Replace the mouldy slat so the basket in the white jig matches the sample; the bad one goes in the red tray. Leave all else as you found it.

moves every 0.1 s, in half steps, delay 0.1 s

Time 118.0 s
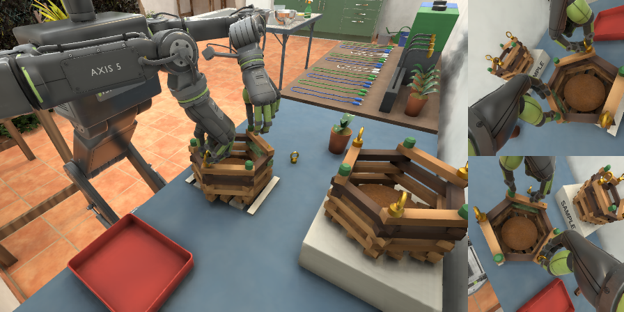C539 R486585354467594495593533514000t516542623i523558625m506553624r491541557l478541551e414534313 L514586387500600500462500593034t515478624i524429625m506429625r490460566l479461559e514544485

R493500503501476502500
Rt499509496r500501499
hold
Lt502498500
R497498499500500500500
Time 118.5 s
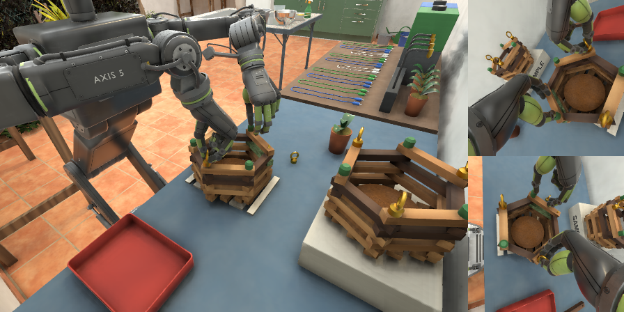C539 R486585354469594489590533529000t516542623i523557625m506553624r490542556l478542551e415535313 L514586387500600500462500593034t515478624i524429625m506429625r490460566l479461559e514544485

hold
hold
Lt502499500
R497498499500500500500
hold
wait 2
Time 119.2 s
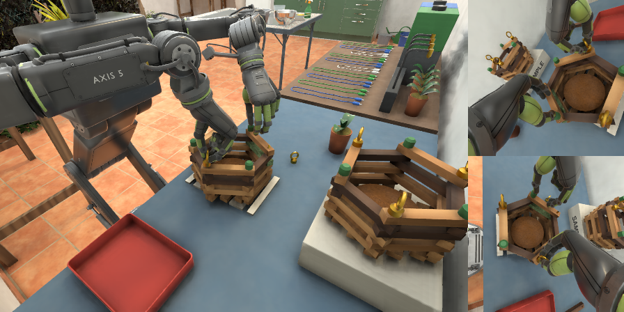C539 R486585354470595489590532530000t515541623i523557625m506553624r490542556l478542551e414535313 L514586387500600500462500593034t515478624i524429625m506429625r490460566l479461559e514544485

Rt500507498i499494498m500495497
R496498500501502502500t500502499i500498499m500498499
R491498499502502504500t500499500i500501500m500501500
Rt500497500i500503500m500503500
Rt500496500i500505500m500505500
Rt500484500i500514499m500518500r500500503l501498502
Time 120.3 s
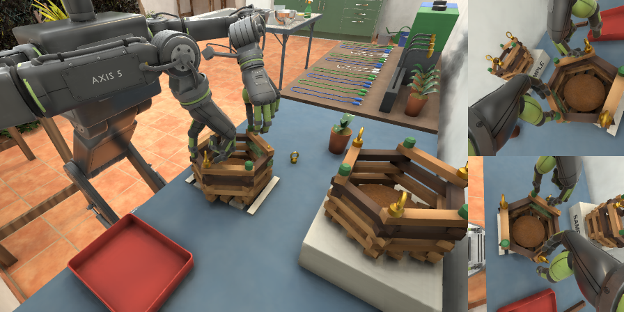C539 R485585354468594490590534529034t515522624i523571625m506572625r490542562l478540557e414535313 L514586387500600500462500593033t515477625i524429625m506429625r490460566l479461559e514544485

R497500497507500480500r500500502
R493502492513500462500
R488502492513500458500r500499501l501500501
R489500494512500461500r500499501l501500501 Lt501499500
R494500496508500477500
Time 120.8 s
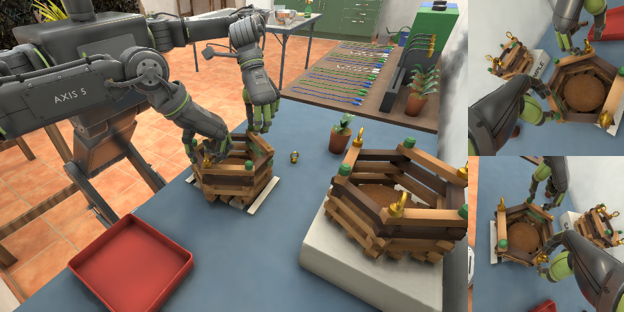C539 R485585353497600499595503531034t515522624i523571625m506571626r490541565l479539559e400542305 L514586387500600500462500593033t514477625i524429625m506429625r490460566l479461559e514544485

R498500501503500492500r500499501 Lt502500499
hold
hold
hold
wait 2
R497506499 Lt502499501
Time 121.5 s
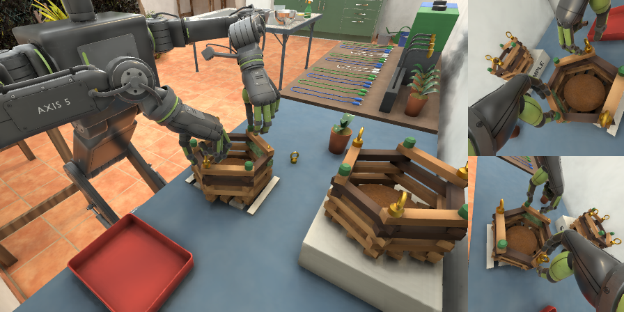C539 R485586353501600500595499531034t515522624i523571625m506571626r490540566l479539559e398543305 L514586387500600500462500593034t515478624i524429625m506429625r490460566l479461559e514544485

R496514500t500505500i500496500m500495500
R496516502
R498512501i500496500m500494500
R498508501t500504500i500496500m500494500
Rt500504500i500496500m500494500
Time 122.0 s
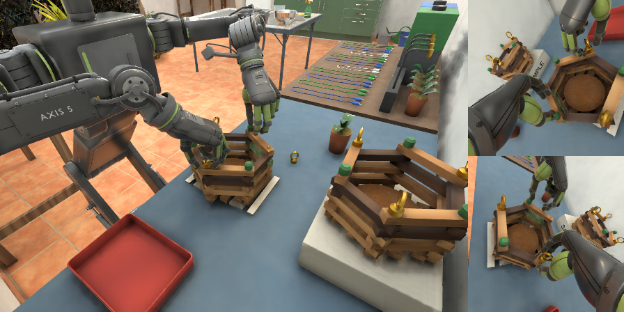C539 R485589353501600500595499531023t515528624i523566625m506564626r490540566l479539559e397545304 L514586387500600500462500593033t515477624i524429625m506429625r490460566l479461559e514544485

Ri500496500m500494500 Lt501500501
Rt499504500i500496500m500494500
Rt499504500i500496500m500494499
Rt500504500i500496500m500500499
Rt500499500i500495500 Lt500501500
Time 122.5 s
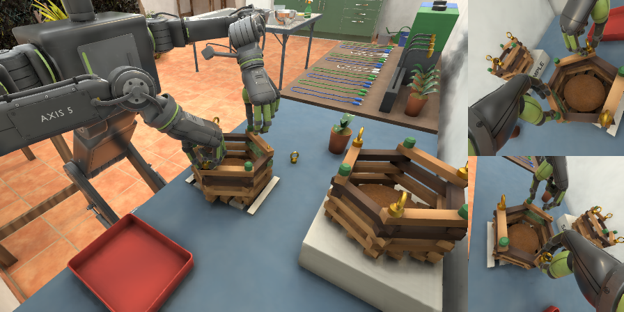C539 R485589353501600500595499531012t515533625i524561625m506558626r490540566l479539559e397545304 L514586387500600500462500593033t516477625i524429625m506429625r490460566l479461559e514544485

Rt500503499i500499500m500496499
Rt501507498i499498499m500493498r500500497l500500498
Rm500494498
Rt500505499m500496499r500500498
Rt500501500i500499500m500499500r500500501l500500501 Lt499501500
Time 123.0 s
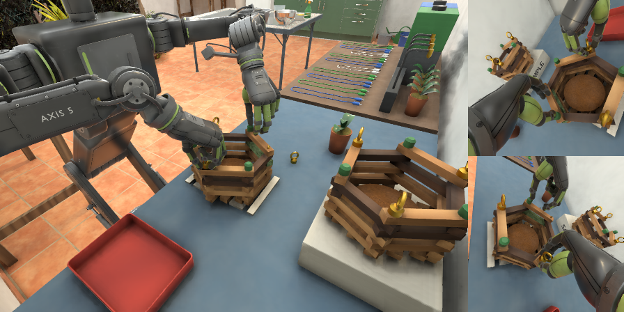C539 R485589353501600500595499531011t516534624i523560625m507558626r490540563l479539557e397545304 L514586387500600500462500593033t516477625i524429625m506429625r490460566l479461559e514544485

Rt499498500i501501500m500502500r500500502l500500502
Rt499496500i500503500m500504500r500500502
Rt500494500i500505500m500506500
Rt500495500i500507500m500509500r500500501
Ri500504500m500509500
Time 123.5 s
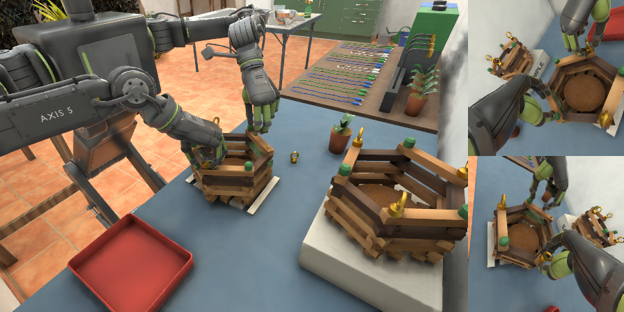C539 R484589353501600500595499531022t515528624i524566626m507564625r490540565l478539559e397545304 L514586387500600500462500593034t515478624i524429625m506429625r490460566l479461559e514544485

Rm500508500
Rt500507500i500494500m500497500
R500502500t500506500m500496500
R500504500t500505500i500494500m500495500
Rt500504500i500494500m500495500
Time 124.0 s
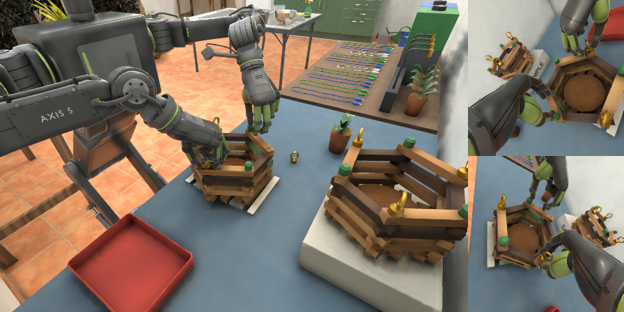C539 R485590353501600500595499531016t515532624i524562626m506565625r490540566l478539559e397545304 L514586387500600500462500593033t515477624i524429625m506429625r490460566l479461559e514544485

Rt500504500i500494500
Rt500499499i500499499m500495500
Rt500499499m500495500
Rm500495500 Lt499502501
Rt501504500i499498500m500501500
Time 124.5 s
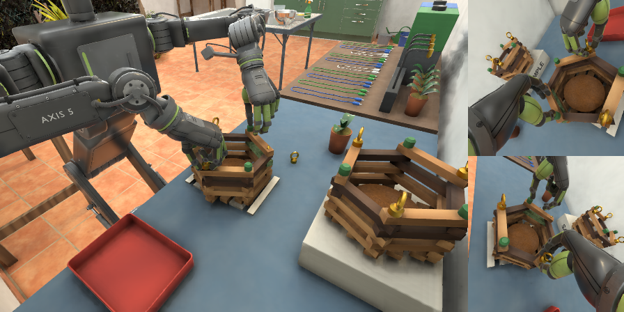C539 R485590353501600500595499531013t515532624i524560625m507558625r490540566l478539559e397545304 L514586386500600500462500593033t516477624i524429625m506429625r490460566l479461559e514544485

Rt501509498i499495499m500500499r500500498l501500499
Rr500500497l501500497
Rt500507498m500498499r500500497 Lt499503500
Rr500500497l500500498
R498500501500496500500r500500497l500500498 Lt498503500
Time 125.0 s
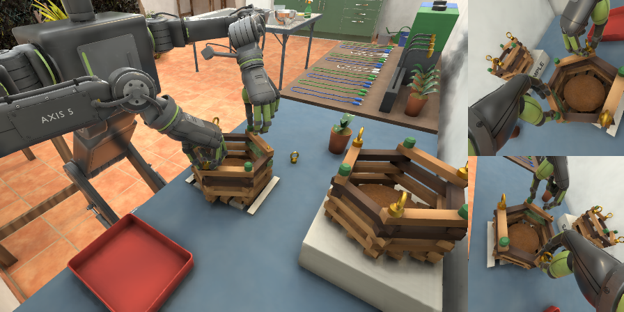C539 R484590353501600500595499531010t515534624i524559625m507559625r490540562l479540556e397545304 L514586386500600500462500593033t515477624i524429625m506429625r490460566l479461559e514544485

R499500503500478500500r500500497l500500498
R499500503500458500500
R501500502500444500500t501507498i499495499m500497499r500501498l500501498
R500500500501440502500t501508498r500501498l500501498
R498498501501444502500t501509497i499494498l500501498e524512505
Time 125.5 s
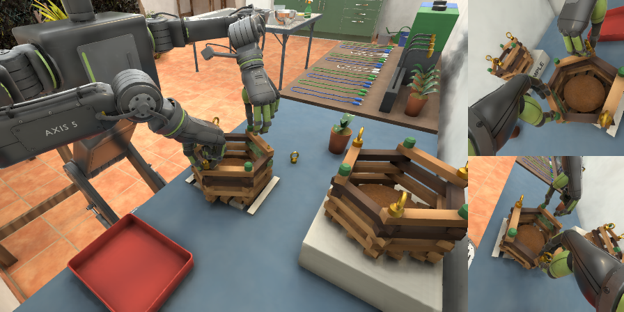C539 R485590353500600500576500565010t514534624i524559626m507559625r491541559l479540553e400548305 L514586386500600500462500593034t515478624i524429625m506429625r490460566l479461559e514544485

R499498503500454500500r499501498l500501498
R499496503500474500500
R498492501500492500500
R498490501t502508498m499496499r500501499 Lt499502501
R498488501
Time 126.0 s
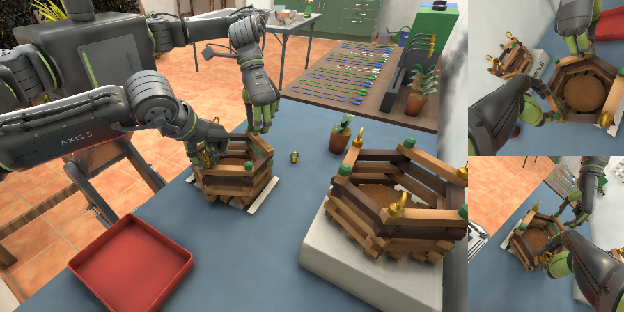C539 R485589353500600500560500580009t514535624i524558625m506559625r490542557l478541551e403549306 L514586387500600500462500593034t514478624i524429625m506429625r490460566l479461559e514544485

R498488501
R499490498
R499492498 Lt501501500
hold
R498498501
